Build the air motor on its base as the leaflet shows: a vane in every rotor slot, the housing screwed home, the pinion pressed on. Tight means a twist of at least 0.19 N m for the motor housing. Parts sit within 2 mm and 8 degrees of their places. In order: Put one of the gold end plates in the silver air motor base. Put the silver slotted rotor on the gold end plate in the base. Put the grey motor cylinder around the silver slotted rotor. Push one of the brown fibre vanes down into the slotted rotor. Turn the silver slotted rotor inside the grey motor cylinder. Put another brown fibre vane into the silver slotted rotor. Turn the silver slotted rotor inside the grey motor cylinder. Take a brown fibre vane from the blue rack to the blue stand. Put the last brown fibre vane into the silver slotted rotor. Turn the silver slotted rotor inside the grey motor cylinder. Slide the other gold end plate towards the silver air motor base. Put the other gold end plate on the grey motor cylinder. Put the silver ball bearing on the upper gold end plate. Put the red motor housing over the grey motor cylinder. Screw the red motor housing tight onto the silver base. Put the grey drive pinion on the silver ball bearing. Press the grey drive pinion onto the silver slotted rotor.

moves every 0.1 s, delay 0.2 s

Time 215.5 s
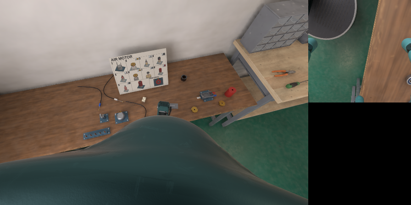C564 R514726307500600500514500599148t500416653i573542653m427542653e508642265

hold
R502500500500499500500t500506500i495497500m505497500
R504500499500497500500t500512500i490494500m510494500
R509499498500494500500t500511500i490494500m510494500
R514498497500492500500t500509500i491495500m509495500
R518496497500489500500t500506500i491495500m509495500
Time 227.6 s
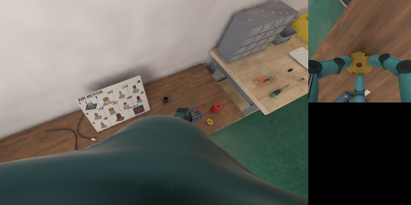C564 R552723300500600500440500580034t500476651i523513651m478513651e513643260

R468495512500482500500
R469495512500482501500
R469497510500482501500
R469498509500483501500
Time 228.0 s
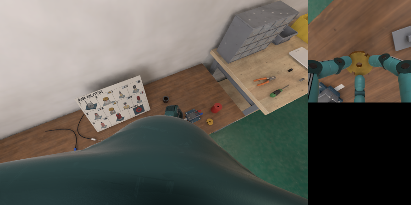C564 R540720305500600500423500564034t500476651i523513651m478513651e509643256

R469499507500483500500
R469499505500482500500
R468499504500482501500
R467498504501482501500
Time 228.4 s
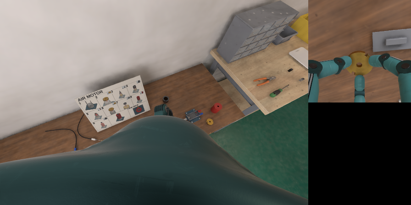C564 R528719308500600500410501543034t500476651i523513651m478513651e506644253

R467497503501482501500
R468496502500482501500
R468495501500483501500
R469496500500483500500
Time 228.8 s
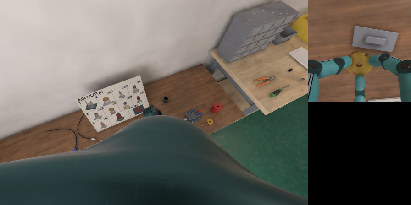C564 R514718310500600500402500518034t500476651i523513651m478513651e505644250

R469497498500482500500
R470497497500482501500
R470496496500482501500
R471496495500483501500
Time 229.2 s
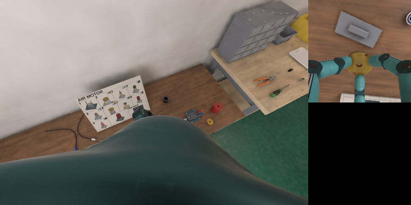C564 R500717309500600500401500490034t500476651i523513651m478513651e504644247

R471496493500483501500
R471495492500482501500
R471495492500482500500
R471495492500482500500
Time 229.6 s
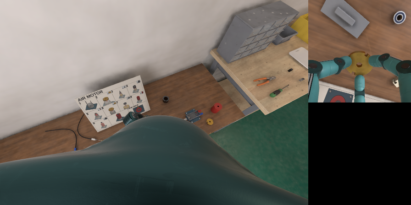C564 R489715307500600500405500468034t500476651i523513651m478513651e505644246

R471495492500483501500
R471495490499483501500
R471495488499482501500
R471494486500482501500
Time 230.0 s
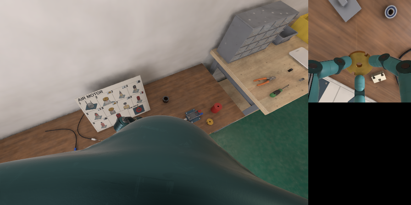C564 R477713304500600500416500446034t500476651i523513651m478513651e505644245

R473493486500482500500
R474493485500482500500
R473493485500483501500
R474493482499483501500
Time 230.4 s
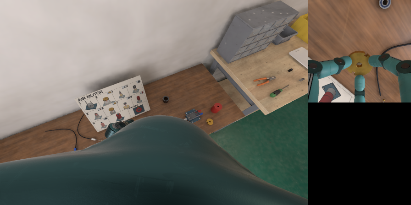C564 R466711298501600500433500426034t500476651i523513651m478513651e505644245

R475492481499483500500
R476493481500483500500
R478494482500484501500
R482495483499487501500
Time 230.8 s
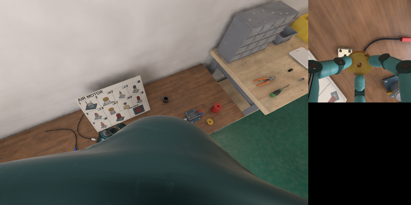C564 R455708291501600500453500412034t500476651i523513651m478513651e505644245

R485496486499489500500
R488496490500492500500
R492497494500494500500
R495498497
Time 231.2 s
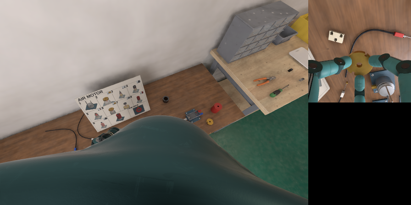C564 R447706284500600500470500405034t500476651i523513651m478513651e504644246

R498499498499499501500
hold
hold
hold
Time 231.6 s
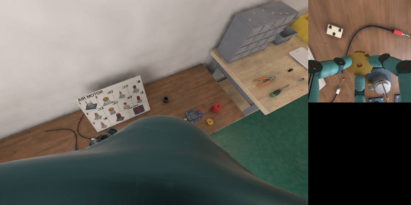C564 R446706283500600499474499404034t500476651i523513651m478513651e504644246

R498499499500498500500
R496498496500496500500
R493496493500494500500
R490494490500492500500
R486493487500490500500
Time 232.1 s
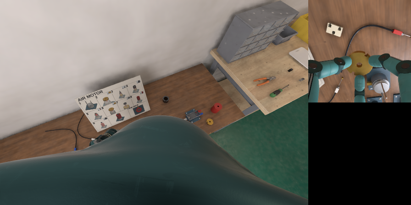C564 R445705282500600499476499403034t500476651i523513651m478513651e504644246

R483492483500488500500
R479491481500485500500
R478490479500483500500
R478490479500483500500
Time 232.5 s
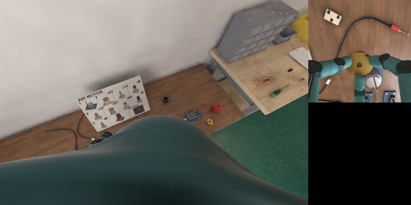C564 R440703277500600499490499401034t500476651i523513651m478513651e502644246

R479492479500483500500
R480493479500483501500
R481495480499483501500
R482495482499485500500
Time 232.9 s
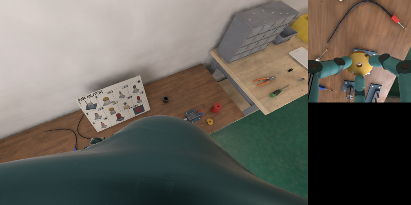C564 R431699268500600500514500401034t500476651i523513651m478513651e499644246

R484497485500487500500
R488498488500489500500
R491498490500492500500
R494498494499495500500
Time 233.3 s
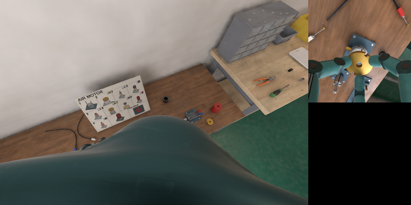C564 R423697261500600500535500406034t500476651i523513651m478513651e495644245

R496499496499497501500
R498500499500498501500
R500500499
hold
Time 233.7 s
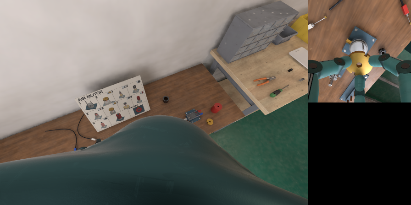C564 R420697258500600499543499410034t500476651i523513651m478513651e494643245

hold
R500501500
R499504500
R499507499
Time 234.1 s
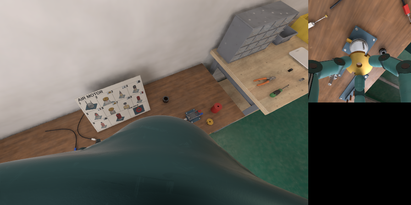C564 R420697258500600500544500410034t500476651i523513651m478513651e494643245

R499509499
R499511498
R499512498
R499512498
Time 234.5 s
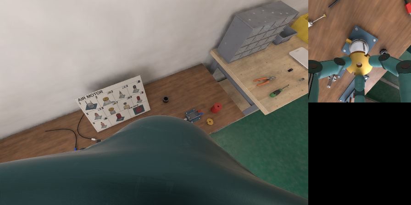C564 R420700257500600500544500410034t500476651i523513651m478513651e494643245

R499510498
R498506499
R498503500
R499501500
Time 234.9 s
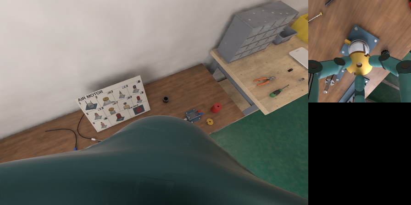C564 R420705256500600500544500410034t500476651i523513651m478513651e493643245

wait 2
R500501499500499500500
R500502499
R500502499
R500501500
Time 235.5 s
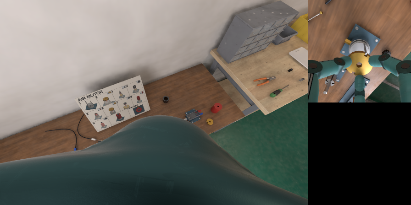C564 R419706256500600500544500410034t500476651i523513651m478513651e493643245

hold
hold
R500500500
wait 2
R500500500
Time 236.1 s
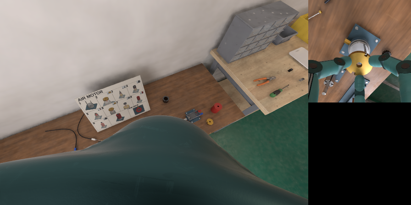C564 R419707256500600500544500410034t500476651i523513651m478513651e493643245

hold
R500501500
R500502500
R500502500
R500502500
hold
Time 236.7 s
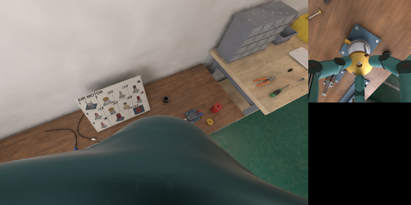C564 R419708256500600500544500410034t500476651i523513651m478513651e493643245

R500501499
hold
hold
hold
R500501499
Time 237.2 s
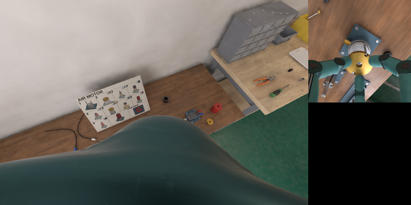C564 R419708256500600500544500410034t500476651i523513651m478513651e492643245

hold
R501503499
R501504500
R501506500
R500506500
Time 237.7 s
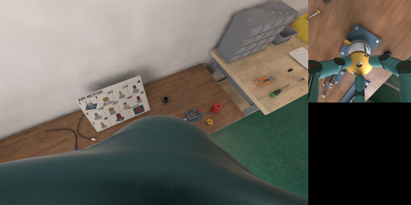C564 R419709256500600500544500410034t500476651i523513651m478513651e492643245

R500506500
R500506500
R500507500
R500507500
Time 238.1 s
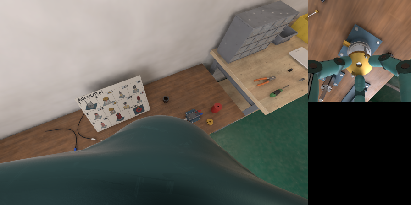C564 R419711256500600500544500410034t500476651i523513651m478513651e492643245

R500506500
R500506500
R500506499
R500506499
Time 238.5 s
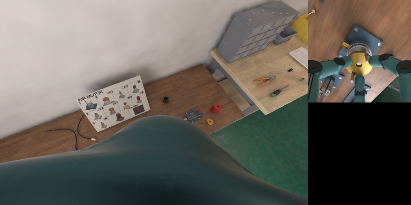C564 R419714256500600500544500410034t500476651i523513651m478513651e491643245

R500505500
R501506500
R501505500
R500504499
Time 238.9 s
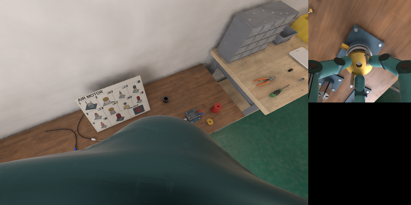C564 R419717256500600500544500410034t500476651i523513651m478513651e491643244

R500503499
hold
hold
R500500500
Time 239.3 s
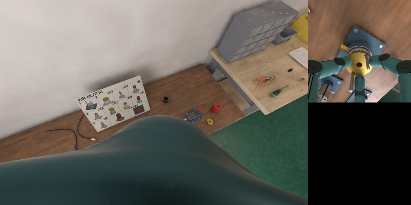C564 R419719256500600500544500410034t500476651i523513651m478513651e490643244

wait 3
Rt500503498i494496497m506497497
Rt500493500i503502500m496502500
Rt500487502i510506502m490506502
Rt500486502i511507502m488507502
Rt500492501
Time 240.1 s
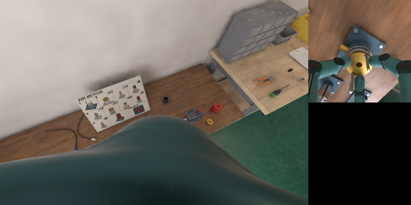C564 R419719256500600500544500410035t500475650i523513651m478513650e490643244

Ri503502500m496502500
hold
hold
hold
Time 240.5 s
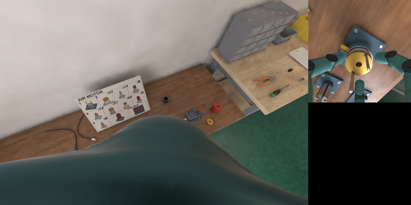C564 R419719256500600500544500410060t500462652i533519652m467519652e490643245

hold
R500498500
R501495500
R501489499
R501485499
R500481500
R500479501
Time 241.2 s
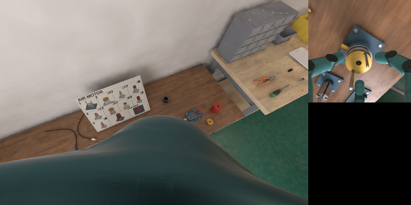C564 R419717256500600500544500410060t500462652i533519652m467519652e491643245

R499480501
R500483500
R500488500
R500493500
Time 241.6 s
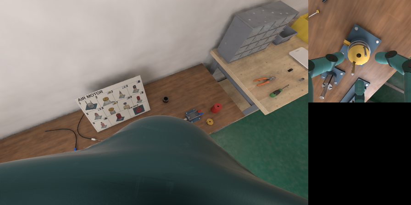C564 R419709256500600500544500410060t500462652i533519652m467519652e493643245

hold
hold
hold
R495499499500498500500t500504500i496498500m504498500
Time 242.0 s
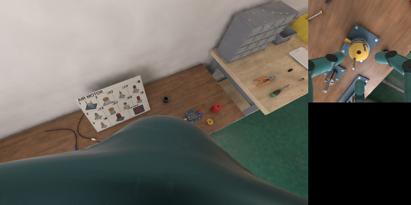C564 R419705256500600500544500410060t500462652i533519652m467519652e493643245

R488499498500495500500
R479500496500491500500t500504500i496498500m504498500
R473501494500488500500t500504500i496498500m504498500
R466501492500486500500t500501500i498499500m502499500
R463501491500484500500t500505499i493496498m507496498
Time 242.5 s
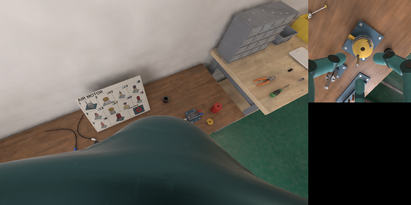C564 R414705255500600500550500414053t500465652i530517652m470517652e489643244

R461502491500484500500t500500501i499499500m501500500
R463505490500484500500t500505499i494496498m506497498
R466506491500486501500t500500501i502501501m498501501
R472507493499489501500
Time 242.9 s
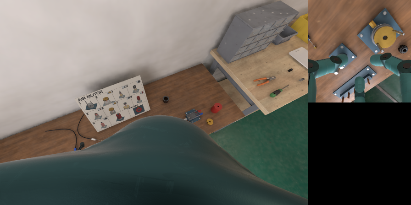C564 R400706252501600500568499426042t500469652i525514651m475514651e477639243

R480505495499493501500
R488503497500496501500
R495501498
R499500499500499500500
